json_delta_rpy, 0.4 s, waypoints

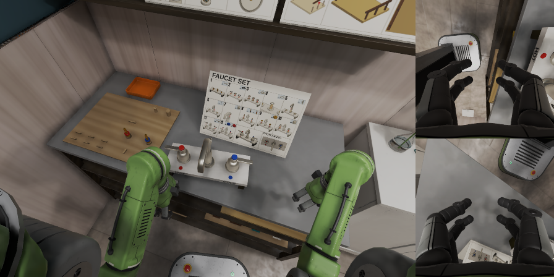R 357 -313 922, -1 0 -100, -36 93 0, 46, tips 18 -31 146, 18 31 147, -18 31 147, -18 -31 147. L 297 159 950, 0 0 -100, 99 -11 0, 46, tips 18 31 146, 18 -31 147, -18 -31 147, -18 31 147. Base. Head 6 55. Camera 103 7 1609, 57 6 -82, 10 -99 0

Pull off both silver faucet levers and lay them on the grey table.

{"right": {"position": {"x": 94.7, "y": 54.5, "z": 36.1}, "rotation": {"roll": 0.5, "pitch": -1.4, "yaw": 23.1}, "grip": 0.37, "thumb": {"thumb_x": 0.0, "thumb_y": -0.2, "thumb_z": 0.1}, "index": {"index_x": 0.0, "index_y": 0.3, "index_z": 0.1}, "middle": {"middle_x": 0.0, "middle_y": 0.3, "middle_z": 0.1}, "ring": {"ring_x": 0.0, "ring_y": -0.3, "ring_z": 0.1}}, "left": {"position": {"x": 63.7, "y": 2.6, "z": 51.9}, "rotation": {"roll": -0.9, "pitch": 0.1, "yaw": 0.0}, "thumb": {"thumb_x": 0.0, "thumb_y": 0.1, "thumb_z": 0.0}, "index": {"index_x": 0.0, "index_y": -0.2, "index_z": 0.0}, "middle": {"middle_x": 0.0, "middle_y": -0.2, "middle_z": 0.0}, "ring": {"ring_x": 0.0, "ring_y": 0.2, "ring_z": 0.0}}, "base": {"forward": 0.0, "left": -0.1, "turn_left": 0.0}, "head": {"pan": -0.1, "tilt": 0.0}}
